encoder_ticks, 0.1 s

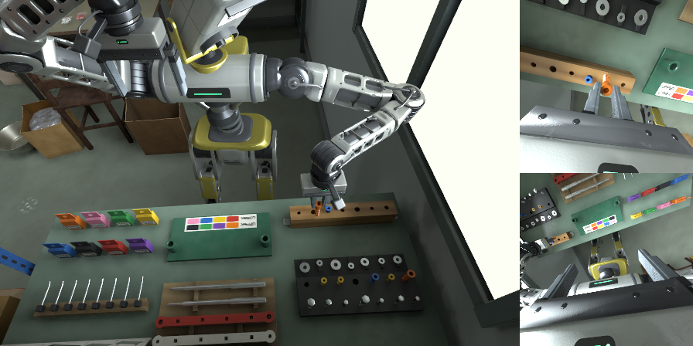R joints 138 19 -77 87 -41 115 -95, 275 -51 545, 0 0 -100, 0 -100 0, 110. L joints 21 79 -27 137 78 -94 57, 287 302 149, 0 1 -100, 11 -99 -1, 20. Torso joints 448. Base. Camera 715 206 881, -58 -9 -81, -7 100 -6
3616,2270,1173,3041,1578,3358,967,110,2283,2944,1736,3604,2934,984,2700,20,448,0,0,2048

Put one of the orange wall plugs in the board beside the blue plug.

3616,2270,1173,3041,1578,3358,967,110,2258,2974,1737,3639,2937,1014,2724,0,448,0,0,2048
